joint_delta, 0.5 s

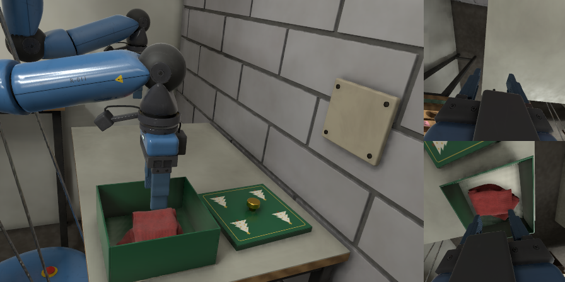R joints 16 -18 122 0 -104 -14, 314 -281 111, 1 0 -100, -4 -100 0, 60. L joints 18 -7 117 0 -110 -17, 368 306 133, 0 0 -100, 0 -100 0, 60. Torso joints 684. Base. Camera 191 -798 437, 36 85 -38, 93 -35 12

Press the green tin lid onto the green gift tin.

R504500510500490449500
